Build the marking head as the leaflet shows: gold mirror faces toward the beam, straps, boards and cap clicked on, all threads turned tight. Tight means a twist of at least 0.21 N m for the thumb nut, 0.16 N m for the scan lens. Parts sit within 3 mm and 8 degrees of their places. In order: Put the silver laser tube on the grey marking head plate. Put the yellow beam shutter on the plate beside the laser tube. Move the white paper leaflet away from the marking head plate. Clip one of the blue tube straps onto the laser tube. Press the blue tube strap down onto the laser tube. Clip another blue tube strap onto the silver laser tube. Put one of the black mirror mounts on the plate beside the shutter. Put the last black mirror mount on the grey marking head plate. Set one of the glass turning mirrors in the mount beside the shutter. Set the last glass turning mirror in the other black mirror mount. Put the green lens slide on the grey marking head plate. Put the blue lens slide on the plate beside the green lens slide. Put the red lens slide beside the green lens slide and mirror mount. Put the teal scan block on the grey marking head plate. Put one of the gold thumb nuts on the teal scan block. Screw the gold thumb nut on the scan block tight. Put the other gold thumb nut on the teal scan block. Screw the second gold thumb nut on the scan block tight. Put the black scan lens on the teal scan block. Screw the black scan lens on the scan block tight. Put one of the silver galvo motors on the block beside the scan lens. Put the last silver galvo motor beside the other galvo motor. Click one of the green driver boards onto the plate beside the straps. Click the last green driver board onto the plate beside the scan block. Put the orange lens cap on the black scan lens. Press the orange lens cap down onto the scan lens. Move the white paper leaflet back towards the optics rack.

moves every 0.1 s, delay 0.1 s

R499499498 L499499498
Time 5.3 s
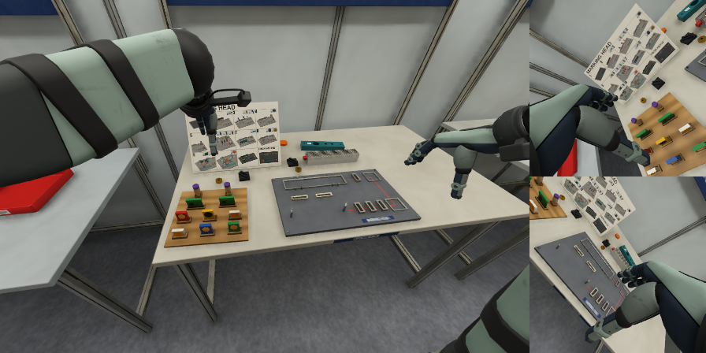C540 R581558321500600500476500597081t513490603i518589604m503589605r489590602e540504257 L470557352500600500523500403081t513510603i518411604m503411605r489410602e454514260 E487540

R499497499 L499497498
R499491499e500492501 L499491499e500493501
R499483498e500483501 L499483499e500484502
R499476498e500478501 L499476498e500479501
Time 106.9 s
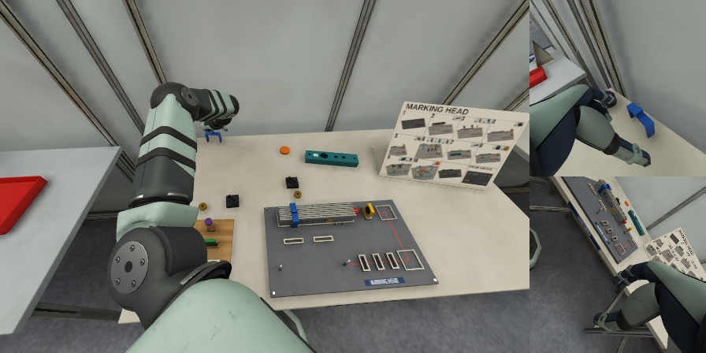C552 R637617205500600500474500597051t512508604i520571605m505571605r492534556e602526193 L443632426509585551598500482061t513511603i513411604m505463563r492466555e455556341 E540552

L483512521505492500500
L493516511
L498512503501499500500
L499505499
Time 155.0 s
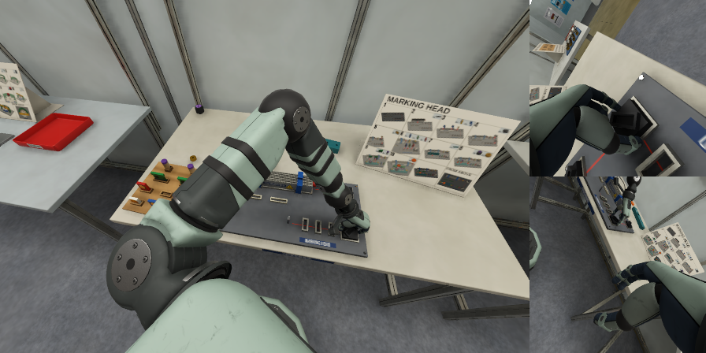C552 R636617205500600500474500597051t512508604i520571605m505571605r492534556e601526194 L573653315499600503402499518033t514493604i513432606m506462553r492464547e508548322 E540552

L494483501500498499500t500505500m500501506r500502505
L484483507500491499500t500501500m500500505r500501505
L472483514499482500500m500500504r500500504e477481506
L458482520499474500500
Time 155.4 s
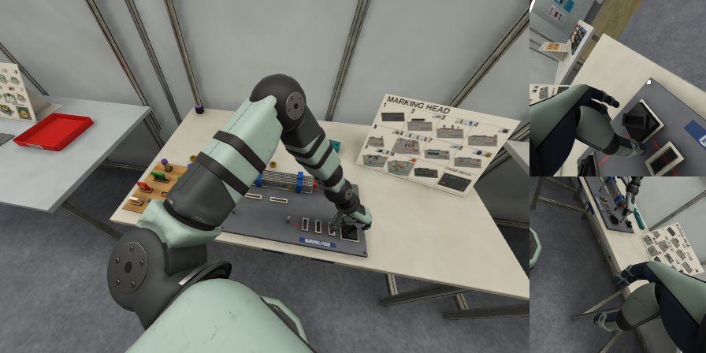C551 R636617205500600500474500597051t512508604i520571605m505571605r492534556e601526194 L570646316500600503401500513044t513500605i513423606m506464560r492466552e504541322 E540552

L449482523500468500500
L444486524500466500500
L442492523500465500500
L439499522500465500500
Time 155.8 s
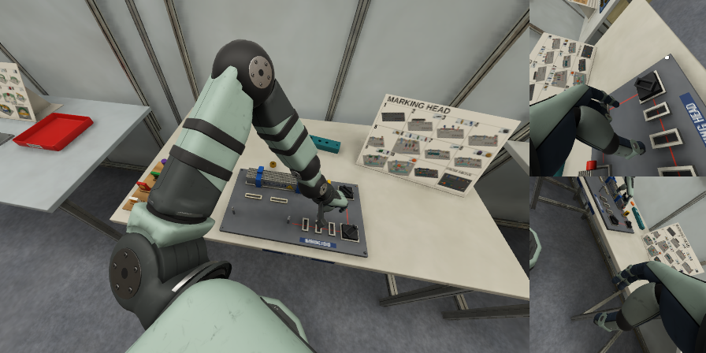C552 R637617205500600500474500597051t512508604i520571605m505571605r492534556e602526194 L551639325499600502405500470044t513499605i513422606m506464562r492466555e491531323 E540552

L437503521500465500500
L437505520500465500500
L439505519500465500500
L441504518500465500500
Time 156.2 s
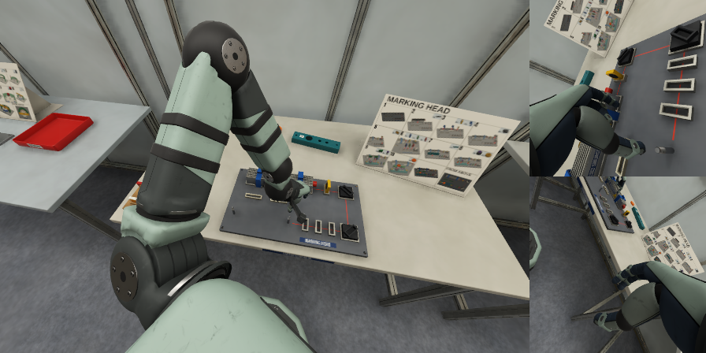C551 R637617205500600500474500597051t512508604i520571605m505571605r492534556e602526194 L525640334499600501432500427044t513499605i513422606m506464562r492466555e483527324 E540552

L442503518500465500500
L442504519500465500500
L441506520500465500500
L438505518500465501500e494506507
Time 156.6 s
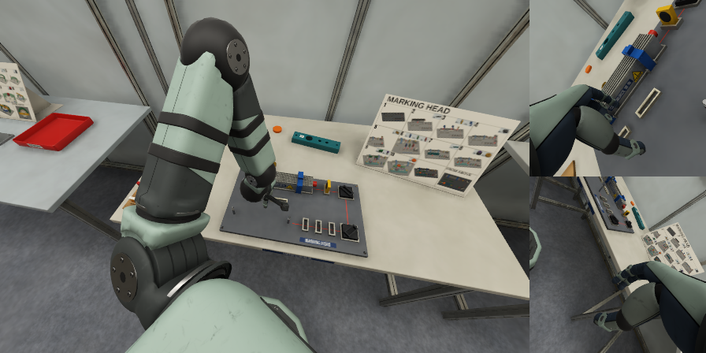C551 R637617205500600500474500597051t512508604i520571605m505571605r492534556e602526194 L501641342500600500477500403044t513499605i513422606m506464562r492466555e483526323 E540552

L436503516500464501500
L437501513500464500500
L438501511500463500500
L438500509501463500500
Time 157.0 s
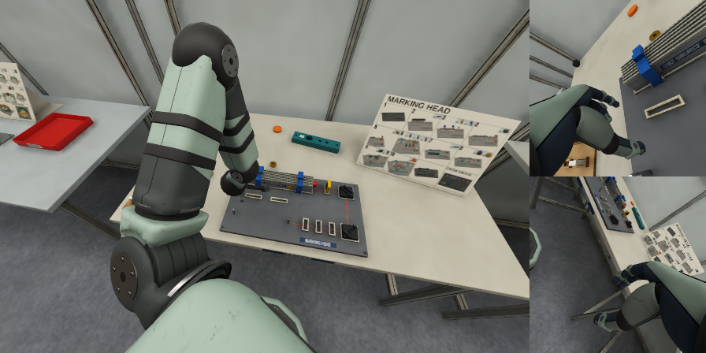C552 R637617205500600500474500597051t512508604i520571605m505571605r492534556e602526194 L475643349499600499528500404044t513499605i513422606m506464562r492466555e478528326 E540552

L437499508501463500500
L438499504500463500500
L440499500500463500500
L445500497500467500500e472504503
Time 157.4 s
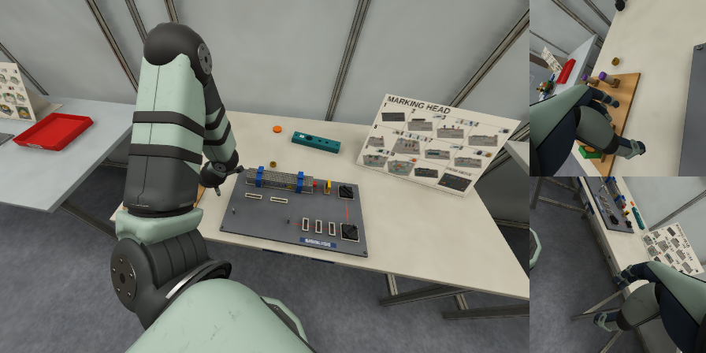C552 R637617205500600500474500597051t512508604i520571605m505571605r492534556e602526194 L449643352500600500574500433044t513499605i513422606m506464562r492466555e467528328 E540552

L451501497500471500500e473505503
L461501496500478501500e480505502
L473501497500485501500
L485504497500492500500
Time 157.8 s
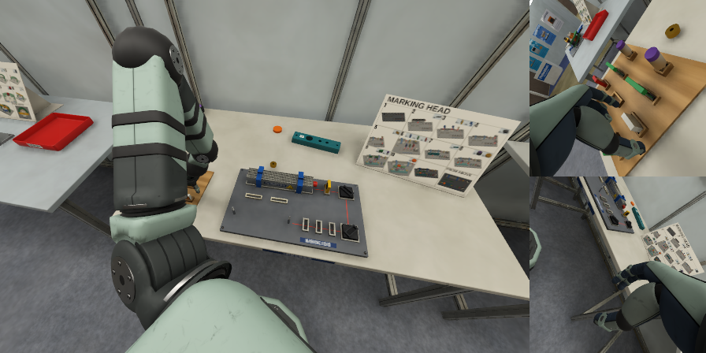C552 R637617205500600500474500597051t512508604i520571605m505571605r492534556e602526194 L429643351500600500595500470044t513499605i513422606m506464562r492466555e456530329 E540552

L493507498
L498506499
hold
hold
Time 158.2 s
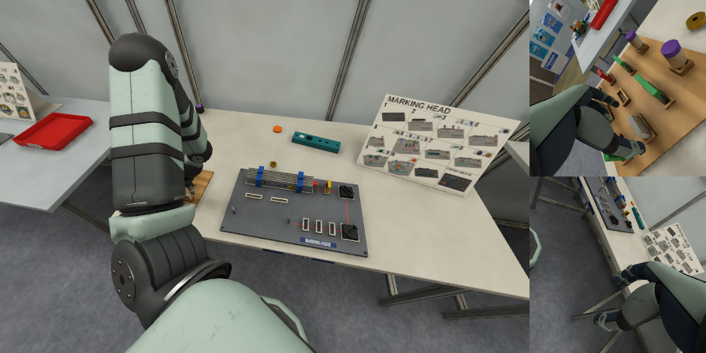C552 R637617205500600500474500597051t512508604i520571605m505571605r492534556e602526194 L425645350500600500597500477044t513499605i513422606m506464562r492466555e453532330 E540552

hold
L499500499
L499501499t500499500i500501500
L498509498t500495500i500504500
L498517498
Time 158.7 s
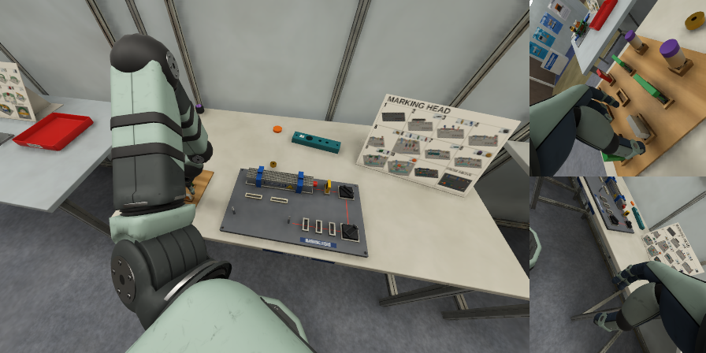C551 R637617205500600500474500597051t512508604i520571605m505571605r492534556e602526194 L425646350500600500597500477043t513499605i513423606m506464562r492466555e454532330 E540552

L498520498i500504500
L499518499t500496500i500504500
L500511500t500492500i500508500
Lt500501500i499500500
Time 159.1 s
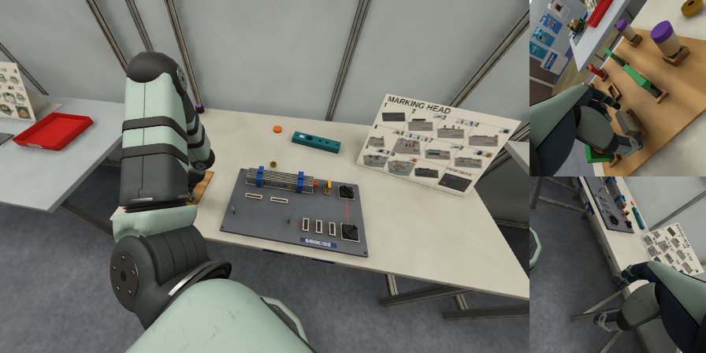C552 R637617205500600500474500597051t512508604i520571605m505571605r492534556e602526193 L424654350500600500597500477035t513493605i513429606m506464562r492466555e454539334 E540552

Lt500501500i500501500
Lt500501500i500498500
hold
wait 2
L500500499
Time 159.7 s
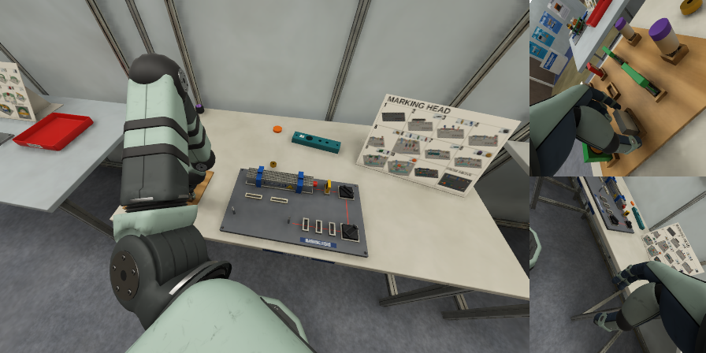C552 R637617205500600500474500597051t512508604i520571605m505571605r492534556e602526194 L425654350500600500597500477033t513492605i513430606m506464562r492466555e454540335 E540552

hold
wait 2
Lt500497500i500503500
Lt500495500i500504500
Li500504500
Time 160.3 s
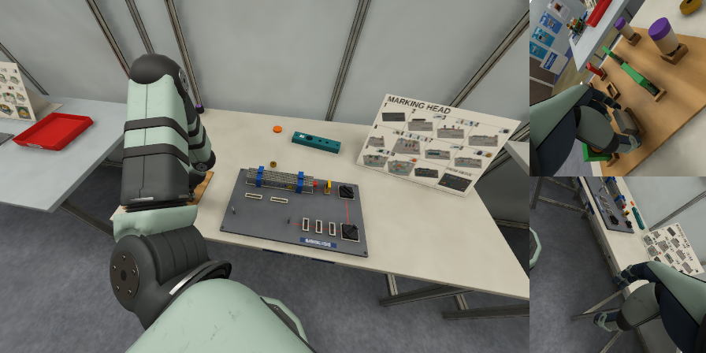C552 R637617205500600500474500597051t512508604i520571605m505571605r492534556e602526194 L425654350500600500597500477031t513490605i513431606m506464562r492466555e454540335 E540552

Lt500496500i500505500
Lt500496500i500505500
Lt500496500i500506500
Lt500496500i500506500
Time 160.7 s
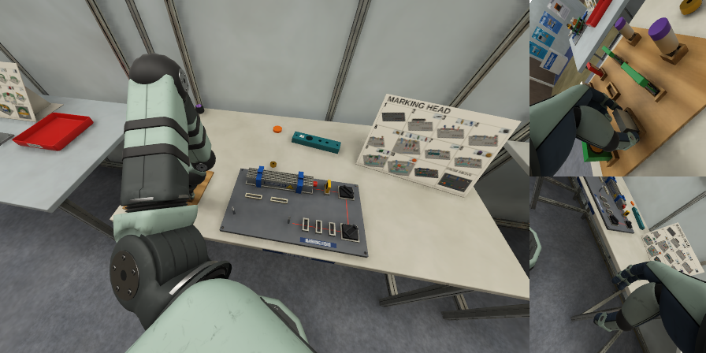C552 R637617205500600500474500597051t512508604i520571605m505571605r492534556e602526194 L425654350500600500597500477022t513485605i513437606m506464562r492466555e454540335 E540552

Lt500496500i500501500
Lt500496499i501505499
Lt500490498i501511497m500500498r500500498
L499498499t501486497i502516496m500500497
L499494499r500500497
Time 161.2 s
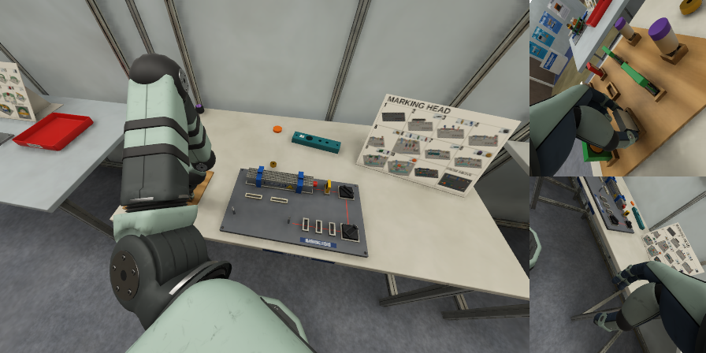C552 R637617205500600500474500597051t512508604i520571605m505571605r492534556e602526194 L425654350500600500597500477020t513484604i513439605m506464562r492466555e454540335 E540552

L498486499t501485497m500500497
L498478499r500500498
L499476499m500500497r500500498
L499480499
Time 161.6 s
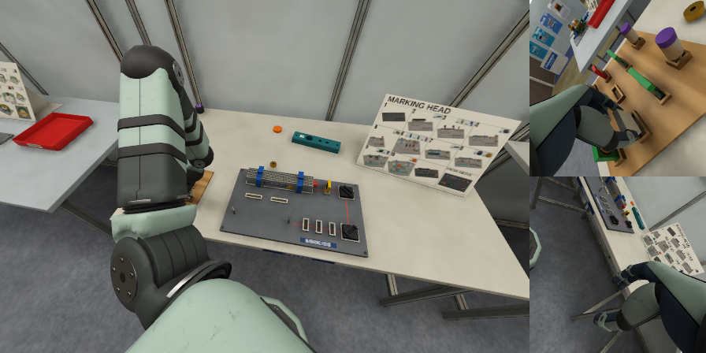C552 R637617205500600500474500597051t512508604i520571605m505571605r492534556e602526193 L424649349500600500597500477019t513484604i513440605m506464558r492466552e454535332 E540552

L499487499m500500497r500500498
hold
Lm500500498r500499498
hold
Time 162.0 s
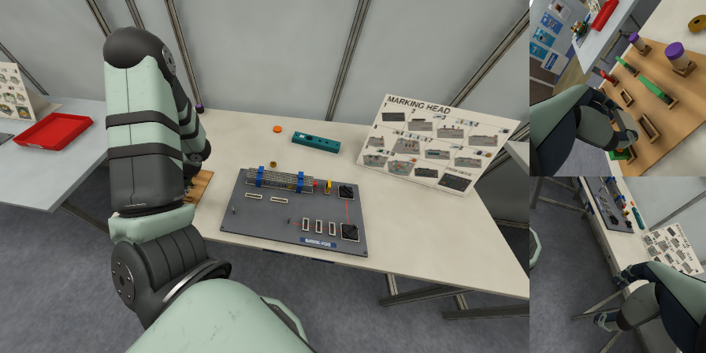C551 R637617206500600500474500597051t512508604i520571605m505571605r492534556e602526194 L424643349500600500597500477019t513484604i513440605m506464555r492466549e454529329 E540552

hold
Lm500499499r500499499 B501498497
B504490487
B508479472
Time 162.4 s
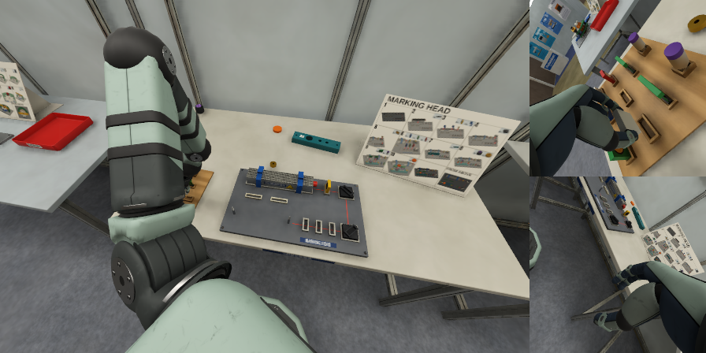C552 R637617205500600500474500597051t512508604i520571605m505571605r492534556e602526193 L424643349500600500597500477019t513484604i513440605m506463553r492465548e454530328 E540552

B512467458
B515457446
B518450436
B519445430
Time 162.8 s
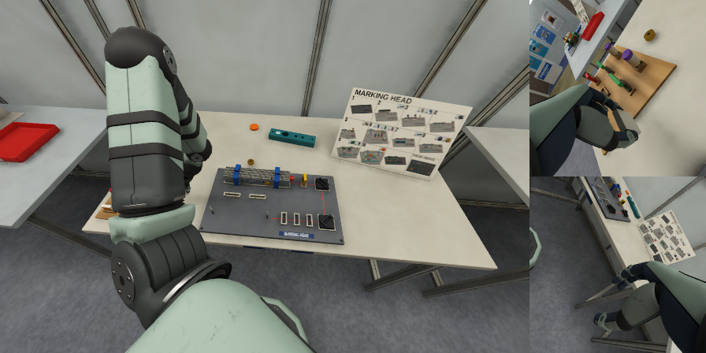C552 R638616205500600500474500597051t512508604i520571605m505571605r492534556e604527192 L426644349501600500597499477020t513484604i513440605m506463553r492464547e456529327 E540552

B520442426
B519442426
B519443427
B517448433
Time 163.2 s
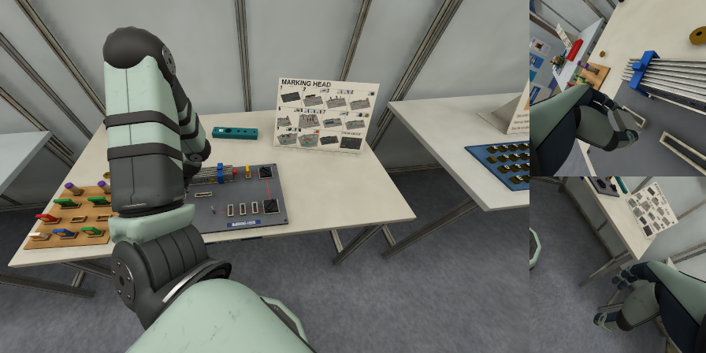C552 R637617205500600500474500597051t512508604i520571605m505571605r492534556e602526193 L424643349500600500597500477020t513484604i513440605m506463553r492464547e453529328 E540552

Lt502485497i501514497 B515455442
L498500500 B513464453
B510474466
B506485481
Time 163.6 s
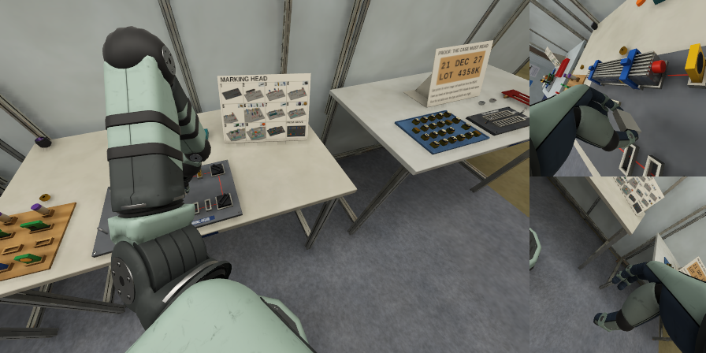C551 R636617206500600500474499597051t512508604i520571605m505571605r492534556e600526194 L423642349500600500597500477020t513483604i513440605m506463553r492464547e452530329 E540552

hold
hold
hold
hold
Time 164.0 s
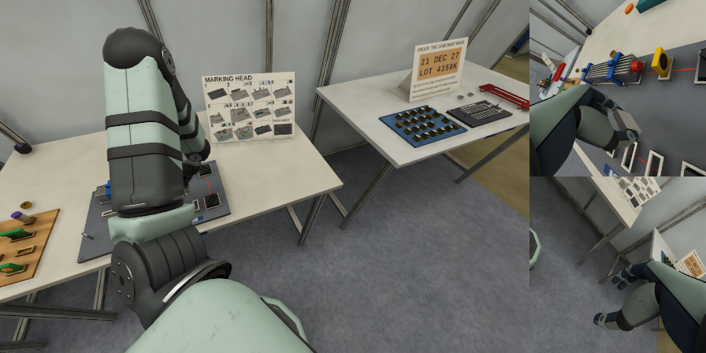C551 R636616206500600500474500597051t512508604i520571605m505571605r492534556e601526194 L424643350500600500597500477020t514483604i513440605m506463553r492464547e453530329 E540552

hold
hold
hold
hold
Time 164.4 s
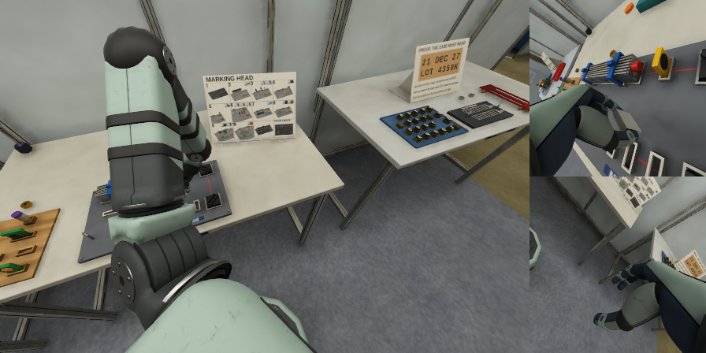C551 R637617206500600500474500597051t512508604i520571605m505571605r492534556e602526194 L424643349500600500597500477020t514483604i513440605m506463553r492464547e453530329 E540552

hold
L501493505500501500500
L504486512500502500500
R500500499 L507486524500503500500
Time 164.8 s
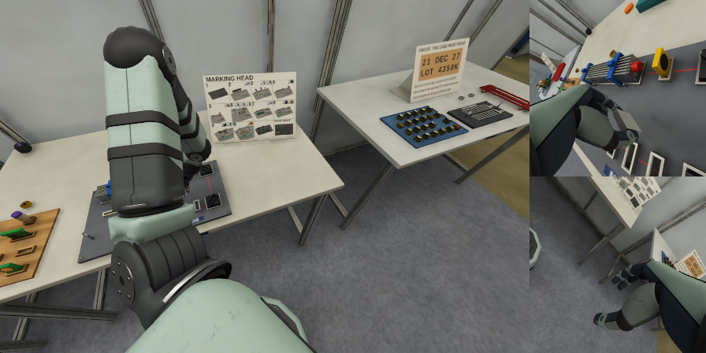C552 R637617205500600500474500597051t512508604i520571605m505571605r492534556e602526193 L425642350500600500597500476020t514483604i513440605m506463553r492464547e454529328 E540552

L510491534500505499500
L511496539500506499500
L511498539500506499500
L510500538501505499500
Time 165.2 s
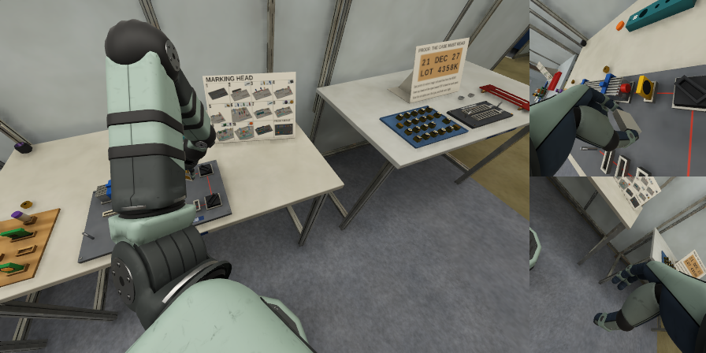C551 R637617206500600500474500597051t512508604i520571605m505571605r492534556e602526194 L429638363501600500595499470020t514483604i513440605m506463553r492464547e457528328 E540552

L509501536501505500500
L507506533500505500500
L507510529500505499500
L504513519
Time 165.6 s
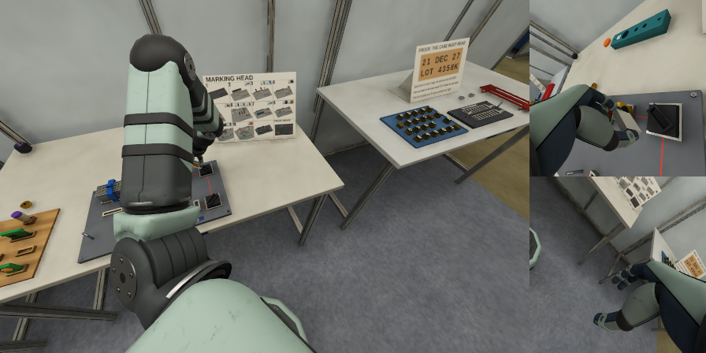C552 R637617205500600500474500597051t512508604i520571605m505571605r492534556e602526194 L433639379501600500593499463020t514483604i513440605m506463553r492464547e461533332 E540552

L501513509
L499509502
hold
hold
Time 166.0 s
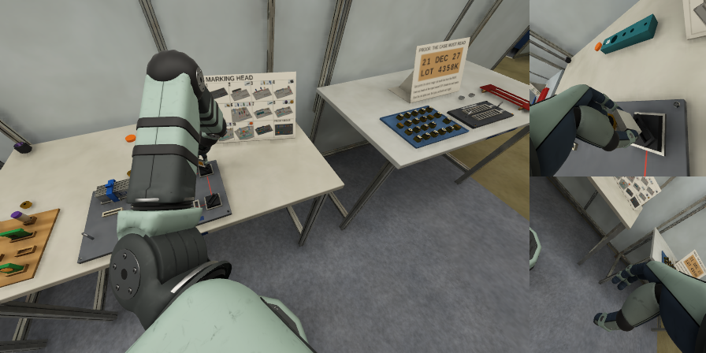C552 R637617205500600500474500597051t512508604i520571605m505571605r492534556e602526193 L434644384502600500592498461020t514483604i513440605m506463553r492464547e462539335 E540552

hold
hold
L503501498500502500500
L507502497500504500500t500485497
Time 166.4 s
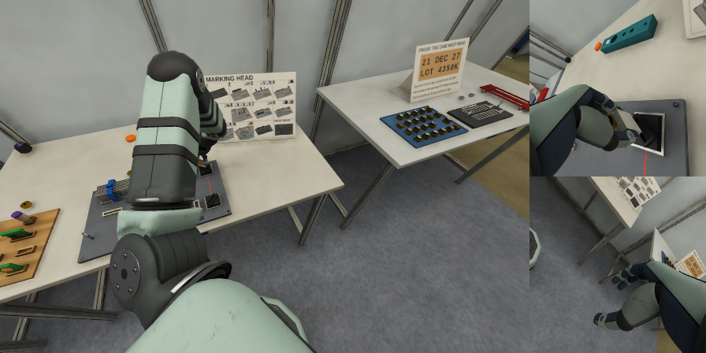C552 R637617205500600500474500597051t512508604i520571605m505571605r492534556e602526193 L434644384502600500592498461020t514483604i513440605m506463553r492464547e462539335 E540552

hold
hold
hold
hold
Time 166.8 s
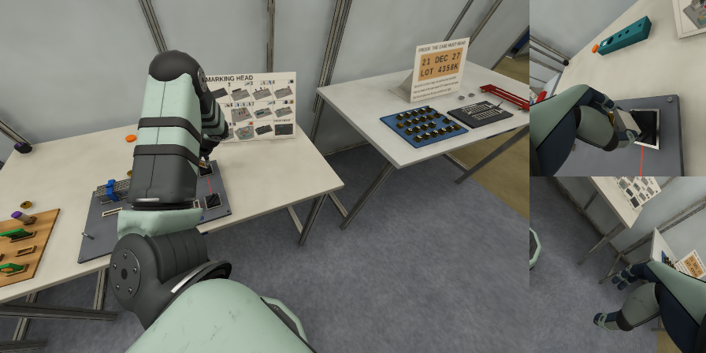C552 R637617205500600500474500597051t512508604i520571605m505571605r492534556e602526193 L436645384502600500591498458020t513483604i513440605m506463553r492464547e462539335 E540552

hold
L500500500500499500500
L501501500501498500500
L500504500
L499506500500499500500
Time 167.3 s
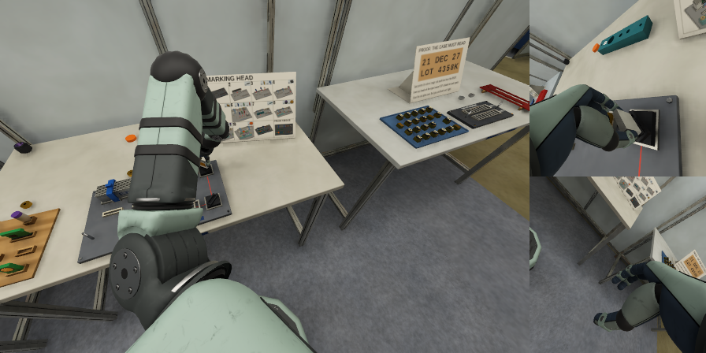C552 R637617205500600500474500597051t512508604i520571605m505571605r492534556e602526193 L436645384502600500591499459020t513483604i513440605m506463553r492464547e463539335 E540552

L499508500
L499508499
L499505499
hold
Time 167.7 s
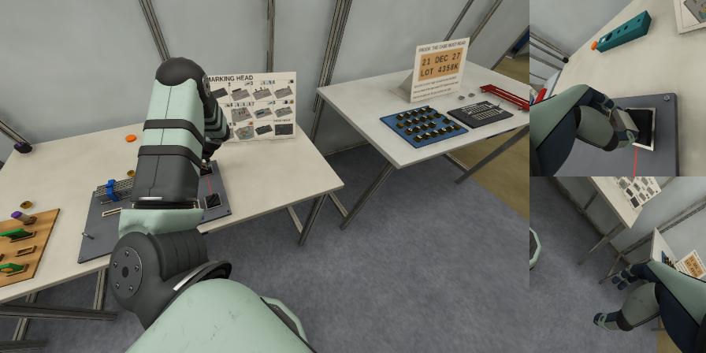C552 R637617205500600500474500597051t512508604i520571605m505571605r492534556e602526193 L436649384502600500592498460020t513483604i513440605m506463553r492464547e463542336 E540552

L500500499
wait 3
Lt501493499i501507499
L499500500t500499500i500500501
Lt500501500i500499500
L500501500
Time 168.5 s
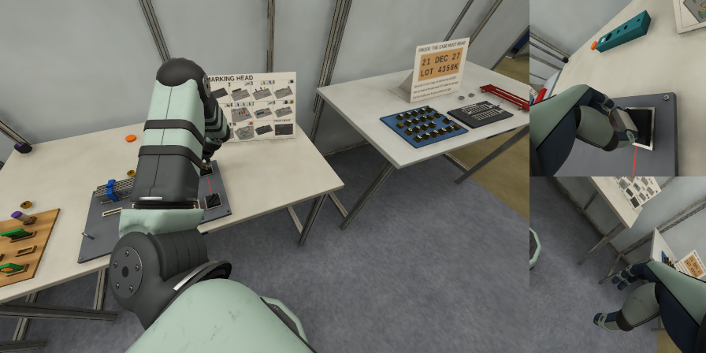C552 R637617205500600500474500597051t512508604i520571605m505571605r492534556e602526193 L436649384502600500591498460021t513484605i513439606m506463553r492464547e463542336 E540552

Lt500501500i500500499
L500499499t500501500i500499500
L499492499t500505500i500495500
L499484500t500508500i500490500m500501504r500501504
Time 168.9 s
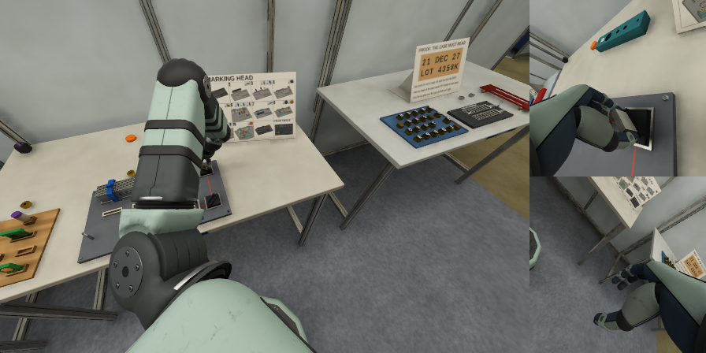C552 R637617205500600500474500597051t512508604i520571605m505571605r492534556e602526193 L437649384502600500591498460023t512485605i512437605m506463553r492464547e464542336 E540552

L499474500m500501506
L499467500i500495500m500501506r500501505
L499469500i500499500m499500505r500501504
L499477499r500501504
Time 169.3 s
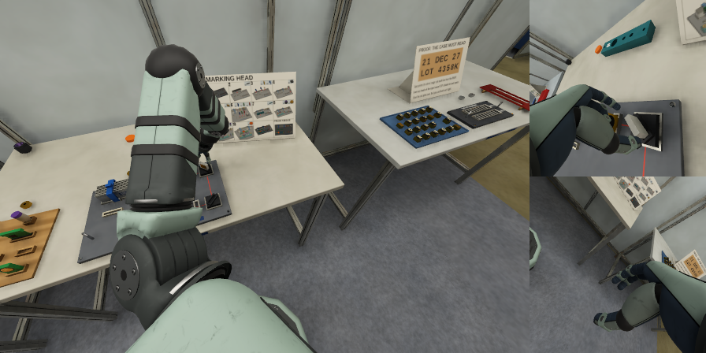C552 R637617205500600500474500597051t512508604i520571605m505571605r492534556e602526193 L436639384502600500591498460034t512493605i512428606m506464558r492465551e463535333 E540552

L499487499m500499502
hold
Lm500500501
hold
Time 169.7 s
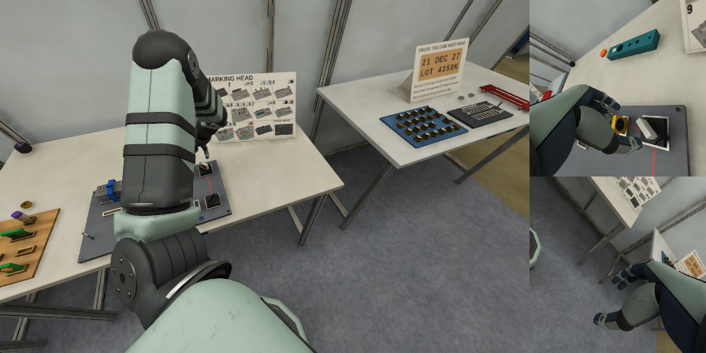C552 R637617205500600500474500597051t512508604i520571605m505571605r492534556e602526194 L437633384502600500592498460035t512493605i512428606m505463562r492466555e462531330 E540552

hold
B498502506
B493506516
B488510528
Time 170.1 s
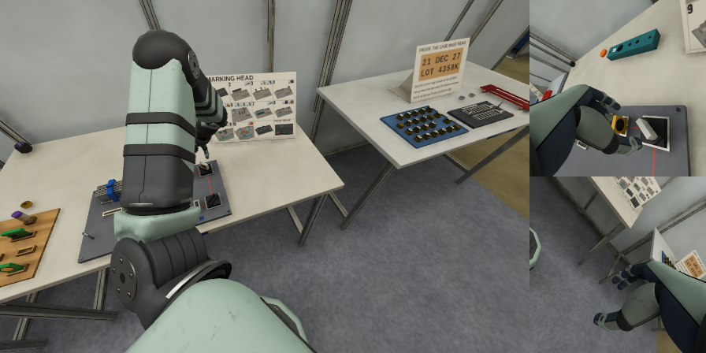C552 R637617205500600500474500597051t512508604i520571605m505571605r492534556e601526193 L436633385502600500591499460035t512493605i512428606m505464562r492466555e462531330 E540552

B483514538
B478518549
B474521558
B470523566
